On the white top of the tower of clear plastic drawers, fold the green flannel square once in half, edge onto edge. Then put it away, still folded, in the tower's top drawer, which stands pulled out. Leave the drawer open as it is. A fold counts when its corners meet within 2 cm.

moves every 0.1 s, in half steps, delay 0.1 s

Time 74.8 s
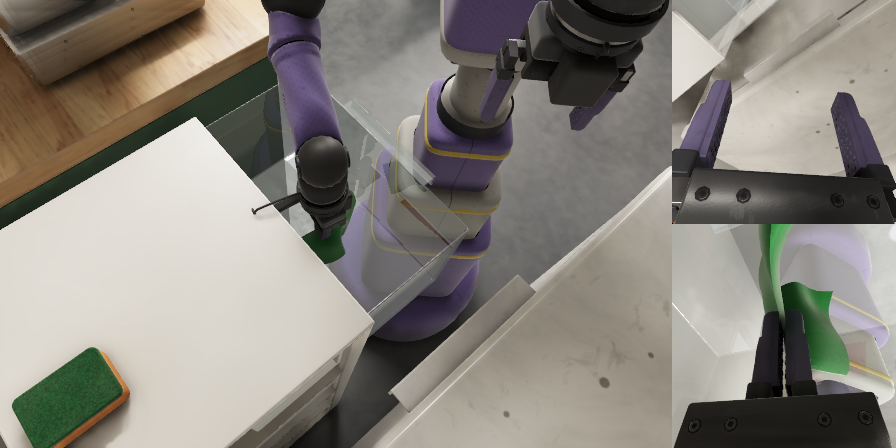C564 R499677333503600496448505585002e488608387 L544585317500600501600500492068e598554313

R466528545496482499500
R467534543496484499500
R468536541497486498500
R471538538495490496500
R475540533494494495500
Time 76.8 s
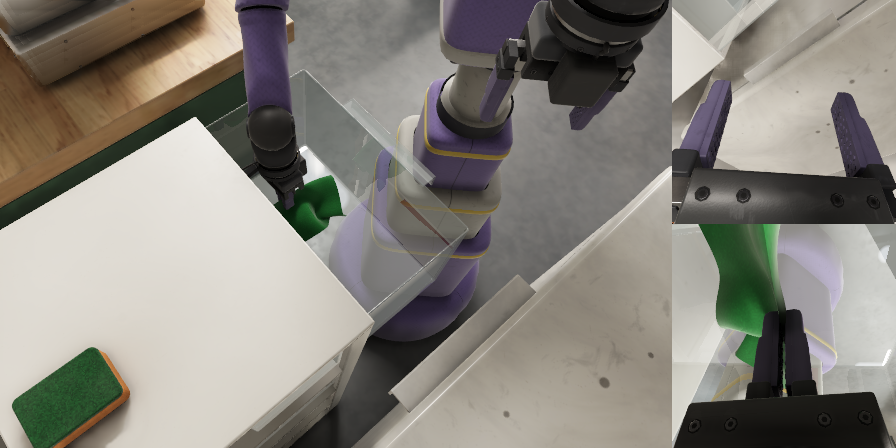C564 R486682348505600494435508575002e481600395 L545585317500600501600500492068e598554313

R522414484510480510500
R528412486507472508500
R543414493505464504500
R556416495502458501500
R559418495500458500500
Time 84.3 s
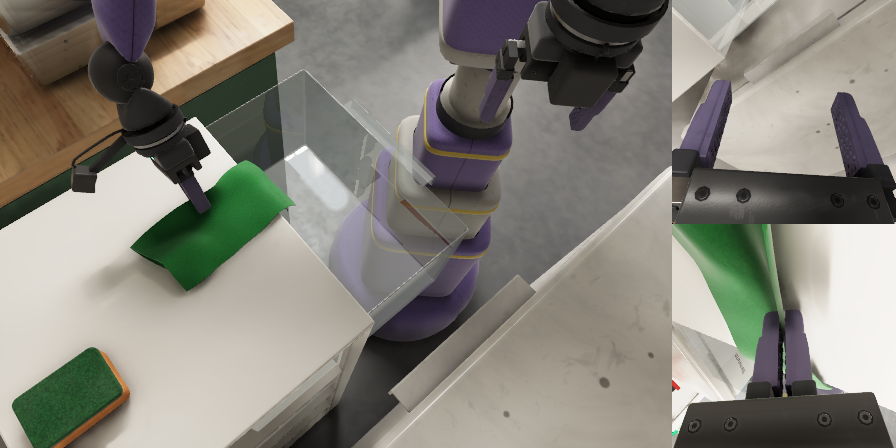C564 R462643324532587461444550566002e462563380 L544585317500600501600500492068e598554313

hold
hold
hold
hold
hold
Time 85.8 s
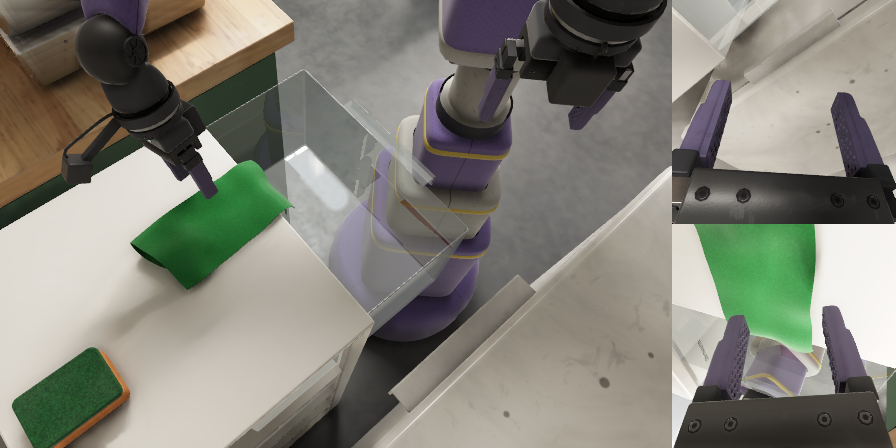C564 R462632328520597485420525554054e462556382 L544585317500600501600500492068e598554313

R521480516515456529504
R523488515511458526500
R526492515511456526500
R540498520509444534500
R553506526505428539500
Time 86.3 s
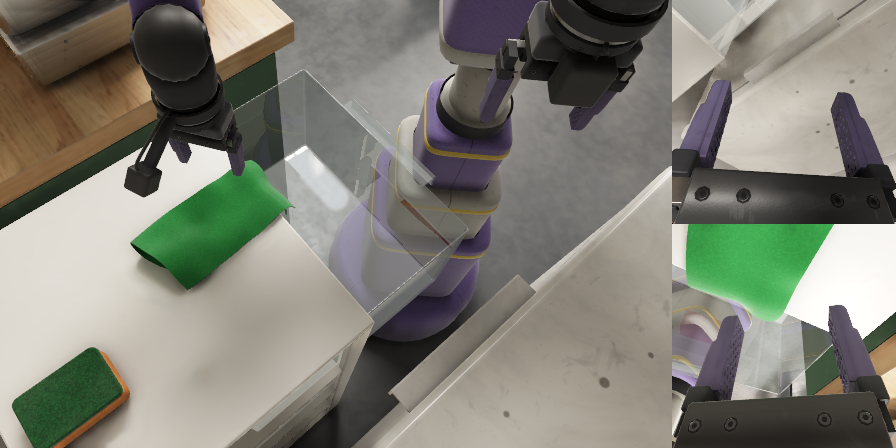C564 R469629333493600500401493513058e462556382 L544585317500600501600500492068e598554313

R563514530501424526500
R566520538500428510500
R564530541497432510500
R558538539491436521500
R542546527478446536500
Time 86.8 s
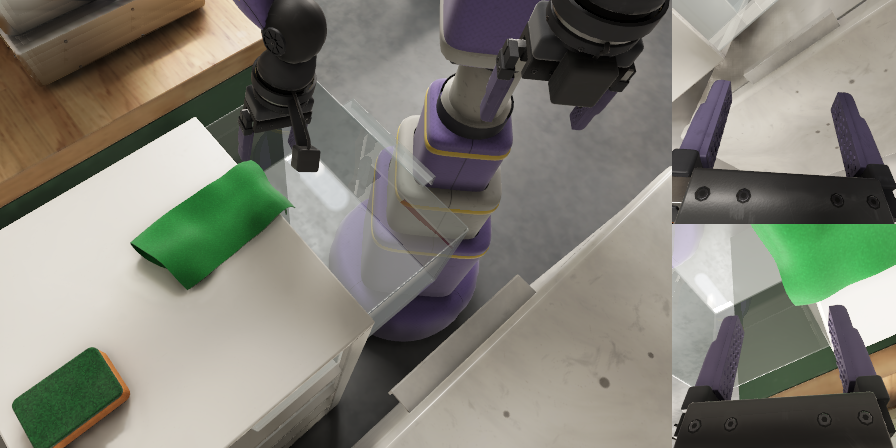C564 R485637342477596486418473449058e462561381 L545585317500600501600500492068e598554313

R525548514463456545500
R512536504454464550500
R503522500448472551500
R495510496448482548500
R490502493452494544500e532564507
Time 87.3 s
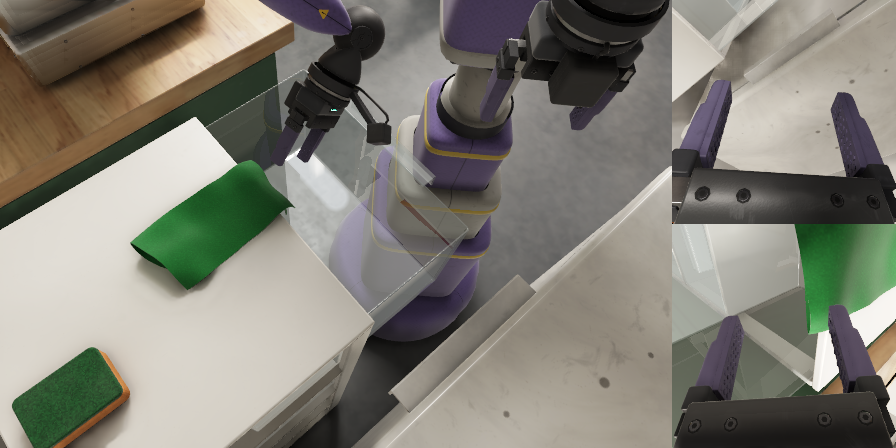C564 R488645343450563440460422452058e468585385 L545585317500600501600500492068e598554313

R494498495468500529500
R500498497487500510500
hold
hold
R484496485495506506503
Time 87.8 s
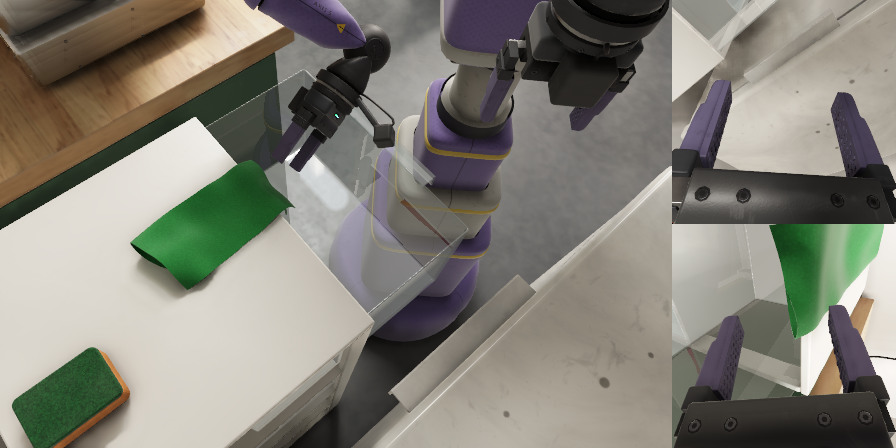C564 R487645342444547432470412464058e471590385 L545585317500600501600500492068e598554313

R469494469489510512500
R468494463490510510500
R470494467492506507484
R479496479
R488498489499500502468
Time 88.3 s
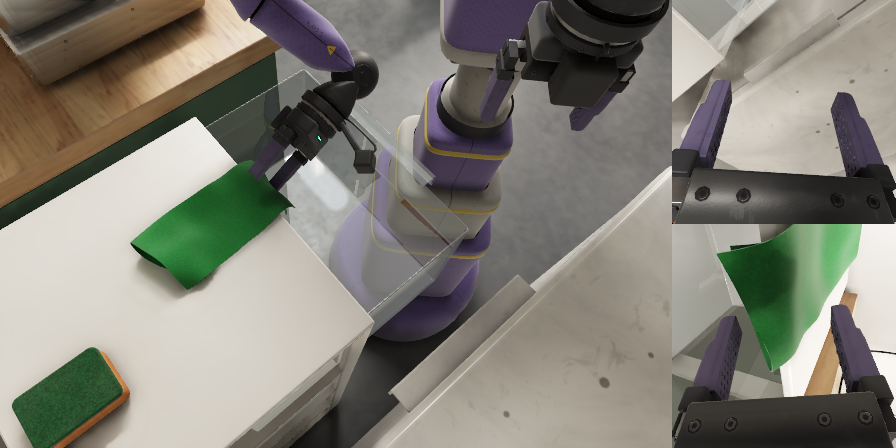C564 R479644333436537433474407473058e471590382 L544585317500600501600500492068e598554313

hold
R503498502500500500470
R505498504
R505498504500500500492
R506498505500500500493
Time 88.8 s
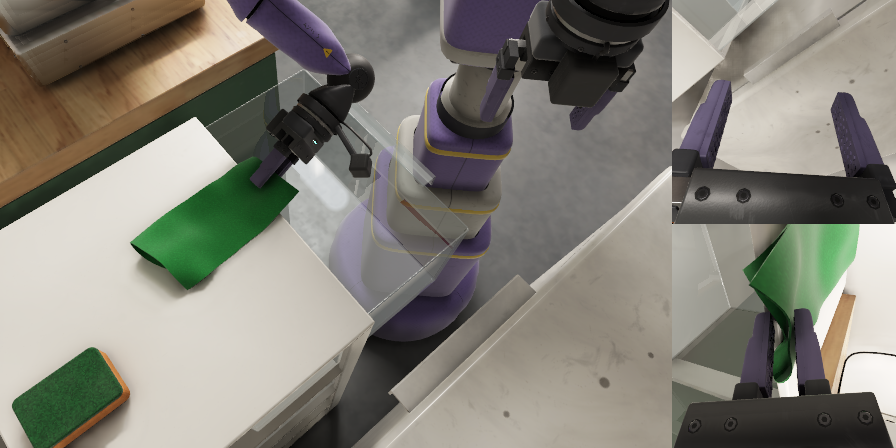C564 R479644333436537433474407473005e471590382 L545585317500600501600500492068e598554313

hold
hold
hold
hold
hold
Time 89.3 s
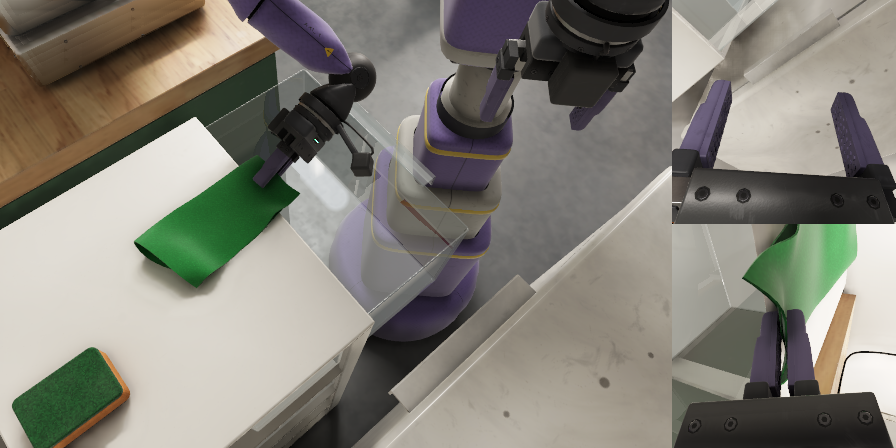C564 R479644333436537433474407473004e471590382 L545585317500600501600500492068e598554313

R502498501500500500514
hold
hold
hold
R502498501500500500518
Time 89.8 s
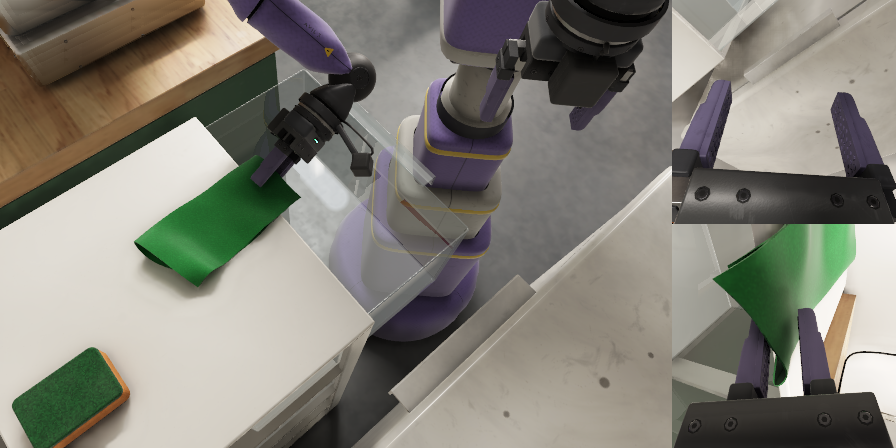C564 R479644333436537433474407473018e471590382 L545585317500600501600500492068e598554313

R499498502
R496498505500500500507
R494500508
R492498511499500502492
R492498514
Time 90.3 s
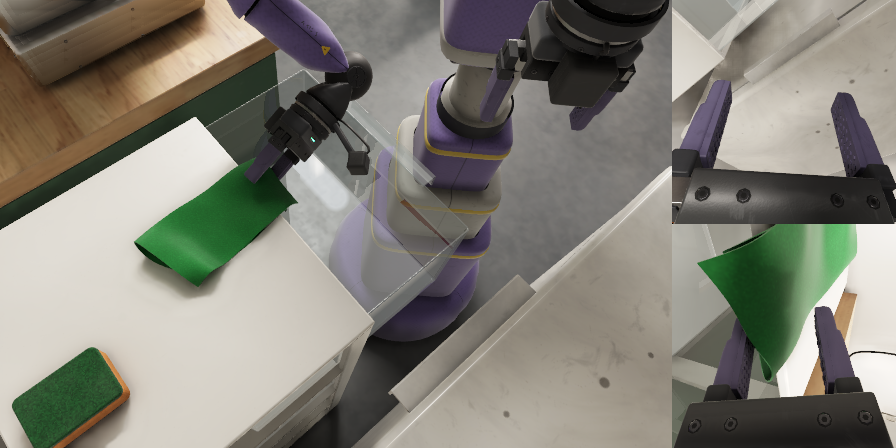C564 R477644334436537433474407473040e470589382 L545585317500600501600500492068e598554313

R496498512500500500478
R500498507
R504498505500502500487
hold
R505498504500500500495
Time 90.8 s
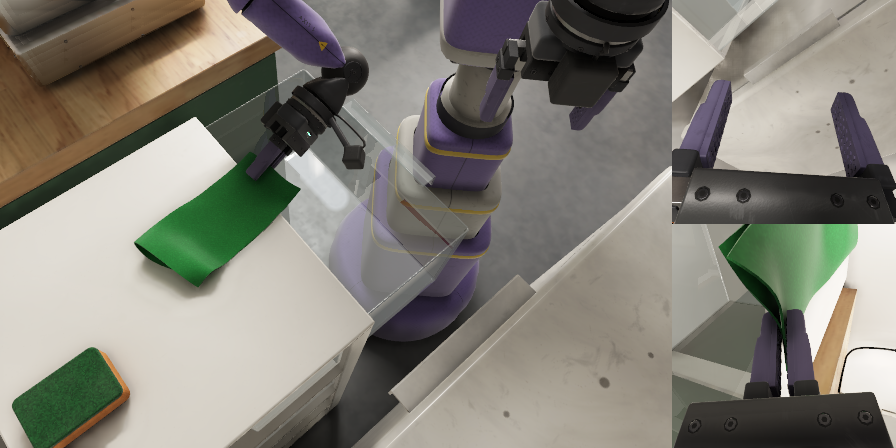C564 R476644336436537433474407473004e470588383 L545585317500600501600500492068e598554313

R505498504
hold
hold
R502498504527500475500
R502494504552500452500
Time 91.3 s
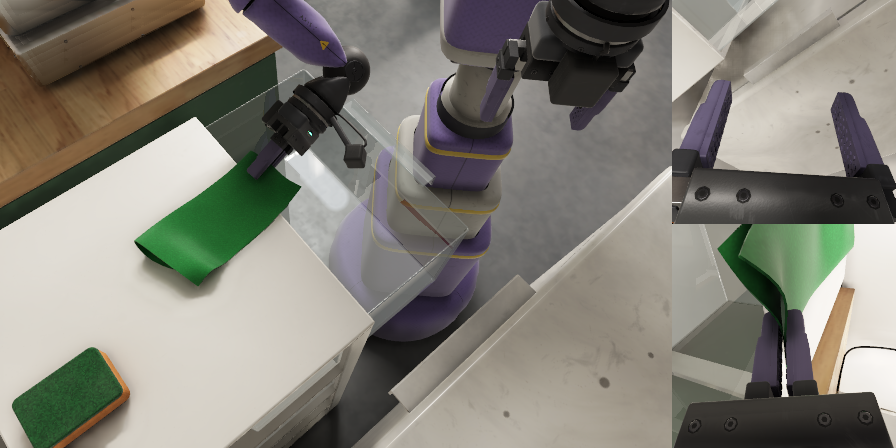C564 R477644336438546436468411467003e468585383 L545585317500600501600500492068e598554313

R503486502560500440500
R505478504563500437500
R509468504559500442500
R512460501553500447500
R512446497545502454500
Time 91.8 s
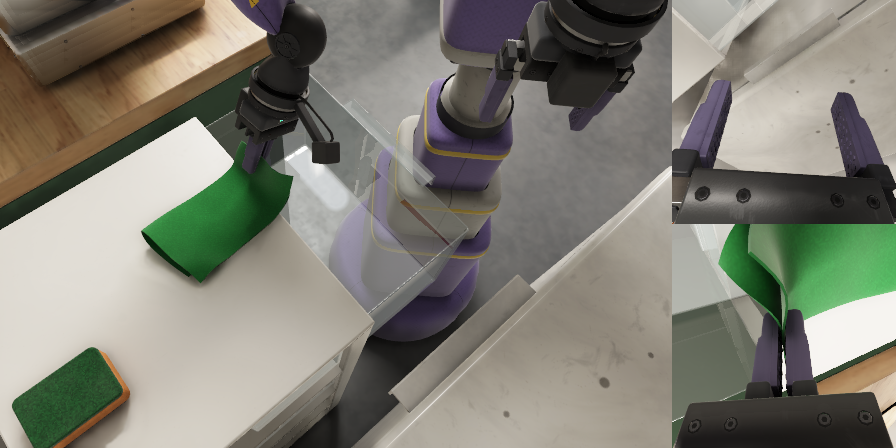C564 R477637337476595478435467431003e462557382 L544585317500600501600500492068e598554313

R513430493535502461500
R518420493526500469500
R520416493519502479500
R522418494513506487500
R526422492507508490500
